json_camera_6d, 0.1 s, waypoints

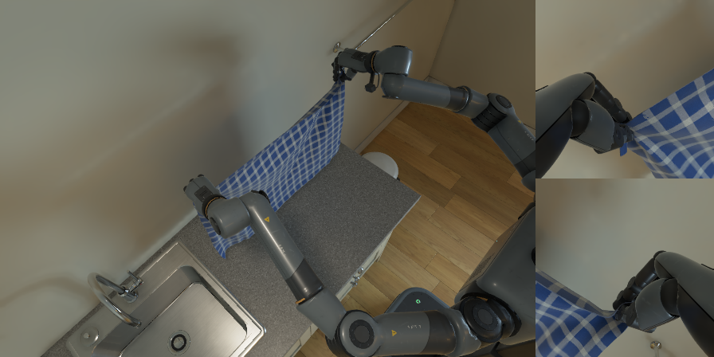R 223 -320 1175, -18 27 95, -74 -68 5, 0, tips 14 40 123, 24 49 124, 6 51 126, -13 48 121. L -170 44 1011, -15 23 96, 66 74 -8, 0, tips 15 -41 123, 24 -50 125, 6 -50 125, -13 -47 121. Camera 2276, -11 -50 -86
{"right": {"position": [0.223, -0.320, 1.175], "rotation": [-0.653, 0.687, -0.318, -0.736, -0.675, 0.053], "gripper": 0.000, "thumb": [0.014, 0.040, 0.123], "index": [0.024, 0.049, 0.124], "middle": [0.006, 0.051, 0.126], "ring": [-0.013, 0.048, 0.121]}, "left": {"position": [-0.170, 0.044, 1.011], "rotation": [0.734, -0.626, 0.263, 0.663, 0.744, -0.081], "gripper": 0.000, "thumb": [0.015, -0.041, 0.123], "index": [0.024, -0.050, 0.125], "middle": [0.006, -0.050, 0.125], "ring": [-0.013, -0.047, 0.121]}}

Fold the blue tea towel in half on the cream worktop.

{"right": {"position": [0.224, -0.320, 1.175], "rotation": [-0.655, 0.685, -0.318, -0.733, -0.678, 0.051], "gripper": 0.000, "thumb": [0.022, 0.074, 0.107], "index": [0.022, 0.028, 0.114], "middle": [0.006, 0.038, 0.119], "ring": [-0.012, 0.048, 0.121]}, "left": {"position": [-0.170, 0.045, 1.011], "rotation": [0.735, -0.625, 0.263, 0.662, 0.745, -0.080], "gripper": 0.000, "thumb": [0.021, -0.073, 0.106], "index": [0.022, -0.029, 0.114], "middle": [0.006, -0.037, 0.118], "ring": [-0.013, -0.048, 0.121]}}
